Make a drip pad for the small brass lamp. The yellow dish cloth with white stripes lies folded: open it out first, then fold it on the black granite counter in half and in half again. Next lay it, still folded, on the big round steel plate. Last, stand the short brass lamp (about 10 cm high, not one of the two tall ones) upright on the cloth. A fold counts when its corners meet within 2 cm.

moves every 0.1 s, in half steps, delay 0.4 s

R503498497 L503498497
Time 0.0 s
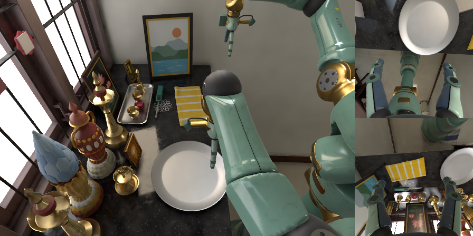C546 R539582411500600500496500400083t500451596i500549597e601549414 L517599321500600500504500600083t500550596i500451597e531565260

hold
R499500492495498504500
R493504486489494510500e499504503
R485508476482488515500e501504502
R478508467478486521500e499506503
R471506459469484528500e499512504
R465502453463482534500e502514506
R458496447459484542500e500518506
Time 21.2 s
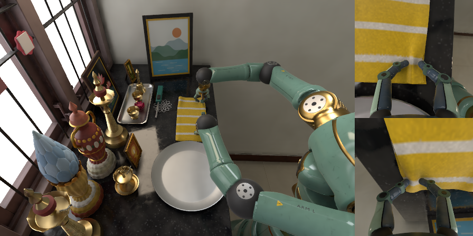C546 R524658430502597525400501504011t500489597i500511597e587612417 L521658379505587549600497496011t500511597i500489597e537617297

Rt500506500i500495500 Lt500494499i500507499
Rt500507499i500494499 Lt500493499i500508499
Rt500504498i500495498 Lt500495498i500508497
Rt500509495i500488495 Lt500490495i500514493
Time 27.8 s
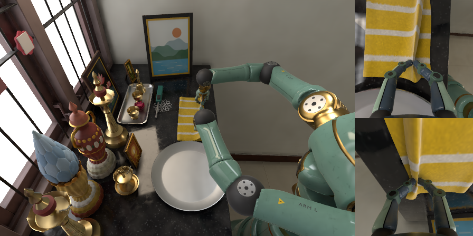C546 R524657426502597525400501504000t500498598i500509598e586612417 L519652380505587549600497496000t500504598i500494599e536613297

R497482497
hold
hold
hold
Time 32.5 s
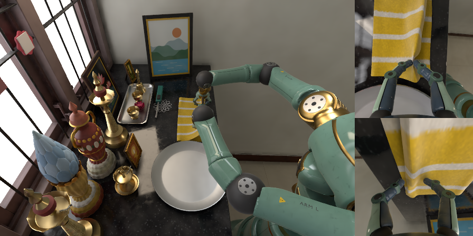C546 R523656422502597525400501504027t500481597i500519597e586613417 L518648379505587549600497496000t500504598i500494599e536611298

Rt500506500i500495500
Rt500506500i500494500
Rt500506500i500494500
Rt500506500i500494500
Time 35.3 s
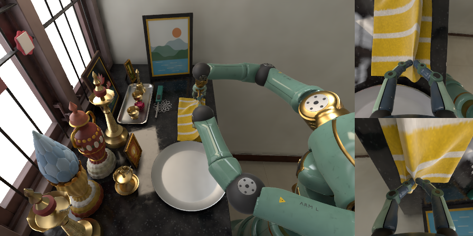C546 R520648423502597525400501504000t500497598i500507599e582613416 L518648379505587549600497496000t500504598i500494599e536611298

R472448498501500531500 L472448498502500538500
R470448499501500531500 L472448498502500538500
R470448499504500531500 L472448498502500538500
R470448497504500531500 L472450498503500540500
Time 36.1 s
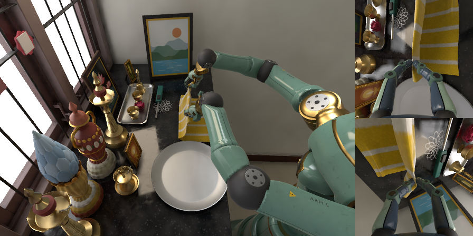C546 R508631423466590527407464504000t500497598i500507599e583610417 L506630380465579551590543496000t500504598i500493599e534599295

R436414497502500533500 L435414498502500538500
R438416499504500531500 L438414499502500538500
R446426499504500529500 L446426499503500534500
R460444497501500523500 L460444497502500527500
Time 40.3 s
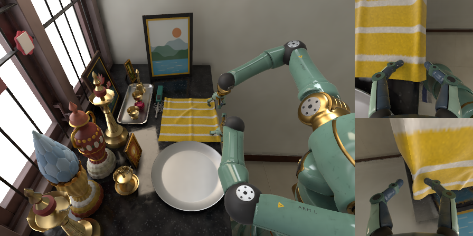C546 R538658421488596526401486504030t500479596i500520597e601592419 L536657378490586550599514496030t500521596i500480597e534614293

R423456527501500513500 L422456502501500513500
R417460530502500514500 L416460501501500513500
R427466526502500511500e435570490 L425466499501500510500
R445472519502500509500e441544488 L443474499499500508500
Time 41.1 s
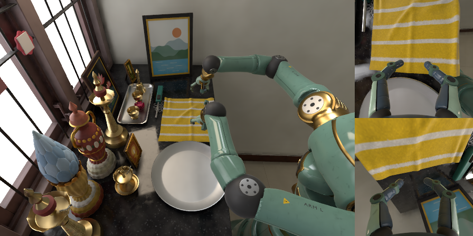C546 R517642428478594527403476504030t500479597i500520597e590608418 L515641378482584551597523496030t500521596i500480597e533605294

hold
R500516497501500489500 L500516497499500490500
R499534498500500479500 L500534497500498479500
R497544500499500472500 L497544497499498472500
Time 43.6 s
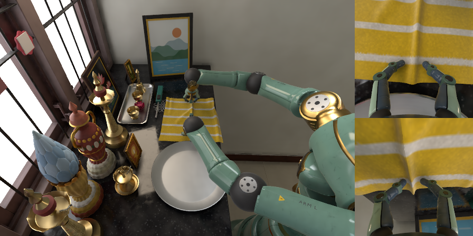C546 R512658430501597526400500504019t500484597i500513597e574620412 L510658379501586551600500497025t500518597i500482597e539616301

Rt500505500i500495500 Lt500493499
Rt500505500i500495500
Rt500505500i500495500
Rt500506500i500495500 Lt500493499
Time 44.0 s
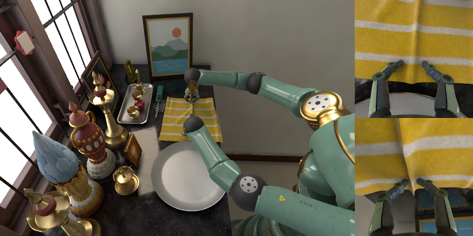C546 R512658430501597526400500504009t500488597i500508597e574620412 L510658378502586551600500497025t500517597i500481597e539616301

Ri500494500
Ri500494499 Lt500493499
Rt500508496i500491495 Lt500493499
Rt500512494i500486492 Lt500493499
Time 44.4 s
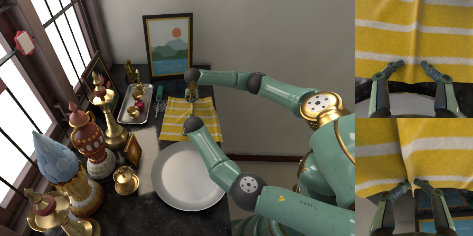C546 R512658430501597526400500504001t500492597i500504597e574620412 L510658378502586551600500497024t500515597i500480597e539616301

Lt500493499
Rt500512495 Lt500493499
Lt500493499
Lt500492499
hold
Lt500492499
Lt500492499
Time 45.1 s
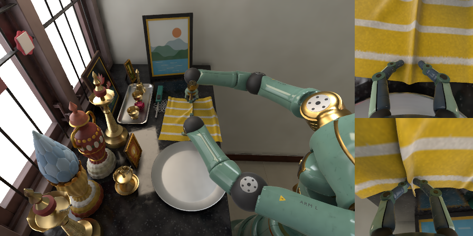C546 R512658430501597526400500503000t500492597i500503598e574620411 L510658378502586551600500497020t500511597i500480597e539616301

Lt500492499
Lt500491498
Lt500491498
Lt500493496i500507498
Lt500492496i500513497
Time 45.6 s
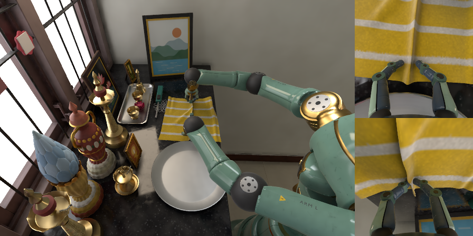C546 R512658430501597526400500503000t500492597i500503598e574620411 L510658378502586551600500497016t500507598i500480597e539616301

Lt500494496
hold
Lt500496498
hold
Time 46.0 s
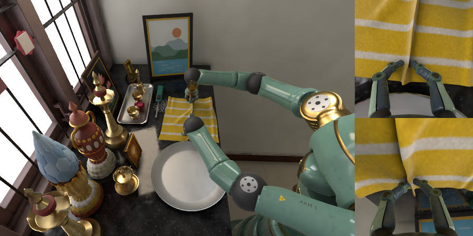C546 R512658430501597526400500504000t500492597i500503597e574620412 L510658379502586551600500497007t500500596i500482596e539616301

hold
R499486498501500510500 L500482497499500508500
R496464498501500520500 L499460498500502518500
R493444498501500528500t500511496i500487494 L495440497500502527500t500496498i500506498
R489432496502500533500t500509497i500490496 L490430495501502531500t500498499i500504499
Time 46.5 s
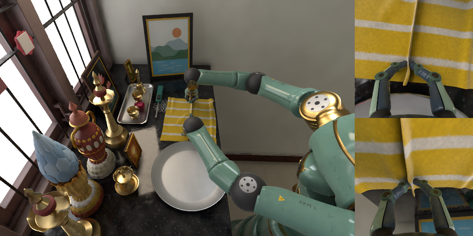C546 R512658430501597526400500504000t500492597i500503597e574620412 L510659378501586551600500497000t500497595i500486595e539616301

R482430497501500534500 L483428496502500533500
R475432498501500534500 L475430498502500533500
R469432501502500533500 L467432499502500533500
R467432499502500533500 L465434499502500533500
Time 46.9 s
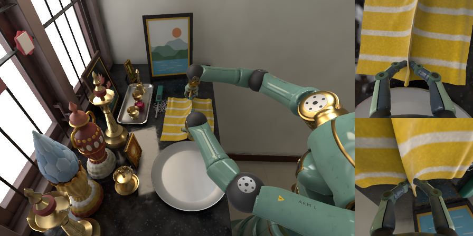C546 R510652430489596526401488504000t500492598i500503598e578618414 L508652379492586550599512496000t500498595i500487596e536611298

R472442498502500527500 L470444499501500528500
R480456499501500520500 L479456497501500520500
R490476498501500513500 L489474496502500511500
hold
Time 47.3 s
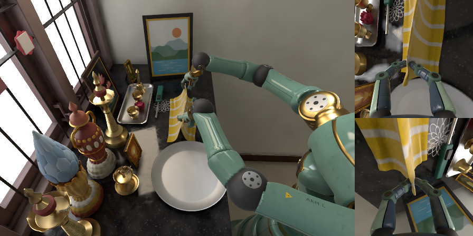C546 R504637430466590527407464503000t500493598i500504598e580614415 L502637379471581551593536496000t500498595i500486596e534602296

hold
hold
hold
hold
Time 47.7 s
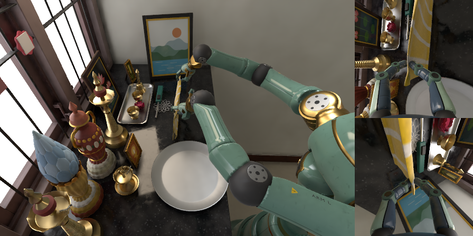C546 R499628430453584528414450503000t500493598i500504598e579613415 L497628379459575552587550496000t500498595i500486596e535597296

hold
hold
hold
hold
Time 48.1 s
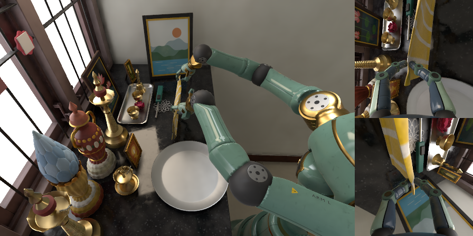C546 R498628430452583528414449503000t500493598i500504598e579613415 L496628379459575552587550496000t500498595i500486596e535597296

hold
hold
hold
hold
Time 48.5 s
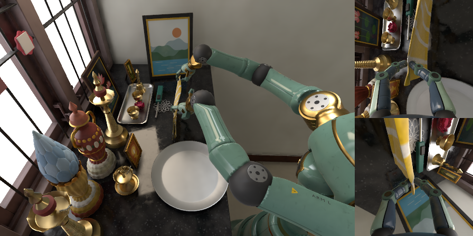C546 R499628430452583528414450503000t500493598i500504598e579613415 L496628379459575552587550496000t500498595i500486596e535597296

hold
hold
hold
hold
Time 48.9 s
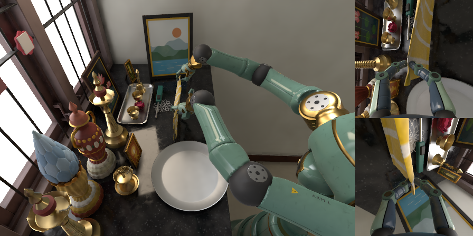C546 R499628430452583528414450503000t500493598i500504598e579613415 L496628379459575552587550496000t500498595i500486596e535597296

hold
hold
hold
R516514497 L516518497
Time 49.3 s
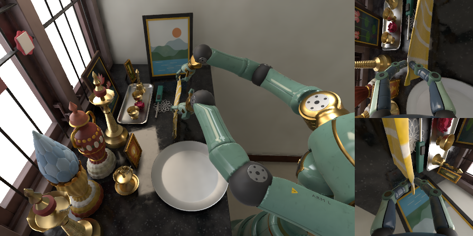C546 R499628430452583528414450503000t500493598i500504598e579613415 L496628379459575552587550496000t500498595i500486596e535597296

R530532495502500499500 L530536495
R542542493505502493500 L543546494500500506500
R547546493506504489500 L549548495501500510500
R553550494508506482500 L554552495501500513500
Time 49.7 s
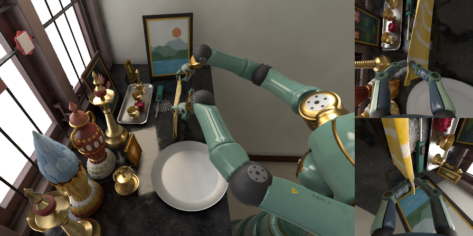C546 R499629430452583528414449503000t500493598i500504598e579613415 L497628379459575552587550496000t500498595i500486596e535597296

R559554494511506480500 L560554493500500516500e500532503
R561556494511506480500 L563556493502500517500
R560554493511506480500 L561556494502500517500
R553546494511504482500 L556548497502500514500
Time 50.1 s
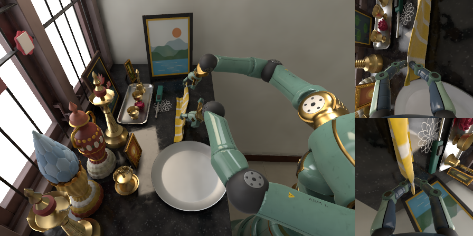C546 R507638430458585532411455503000t500493598i500504598e588611418 L505638379455573552584554497000t500498595i500486596e533600294

R544538496507504486500 L547540496501500510500
R537532497 L539534496500500506500
R533526495 L533528495
R521516497502500499500 L520514496
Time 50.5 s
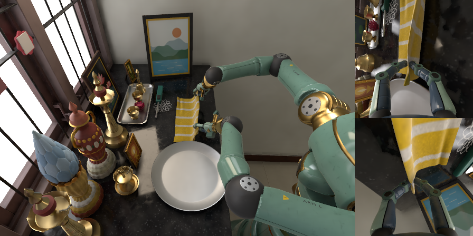C546 R520650429473587541405468504000t500493598i500504598e594605419 L518650378447567552577564497001t500498595i500486596e534607294

hold
hold
hold
hold
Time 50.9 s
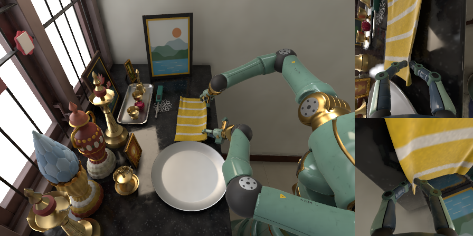C546 R527657429477587543404473504000t500493598i500504598e597601419 L525657378445565552575567497001t500498595i500486596e535612296

R503498497
L502498499
hold
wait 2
Li500504499
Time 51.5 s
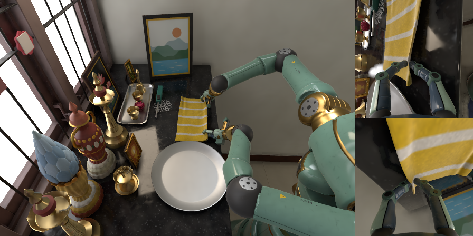C546 R527657429478587543404473504000t500493598i500504598e597600419 L525657378444565552575567497001t500498595i500486596e535612296

Rt500504497i500495496 Lt500503501i500502500
Rt500496498i500505498 L500498497t500512501i500499500
Rt500491499i500512499 Lt500517501i500497501
Rt500490500i500513500 Lt500515501
Rt500494500i500509500
Rt500496500 Lt500509501
Rt500496501 Lt500510501
Rt500496501 Lt500511502
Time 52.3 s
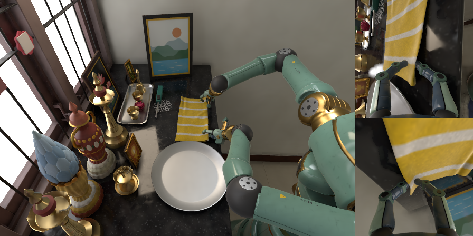C546 R527657429478587543404473504007t500489596i500507597e597600419 L525657378444565552575567497011t500508596i500486596e535612296

Lt500511502
Lt500512503
Rt500496501 Lt500513503
Lt500514503
R503494497t500495501 L507498496t500514503
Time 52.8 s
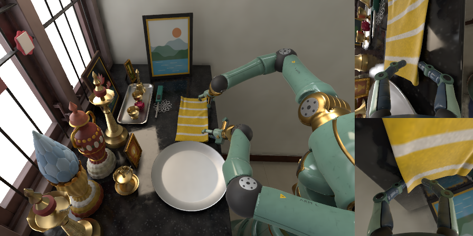C546 R527657429478587543404473504021t500485596i500516597e597600419 L525657378444565552574567497017t500512594i500484597e535612296

R508476493 L516478494t500515503
R511456491500498500500t500495500i500502500 L521456490t500515503
R506460489500488497500t500500499 L515458487500500494500t500507501
R499474487499476493500t500499500i500504500 L504470486501498489500t500494499
R495484488498468491500 L497480487501498483500t500490499
R494486490496464490500t500498500i500504500 L495482486500498482500
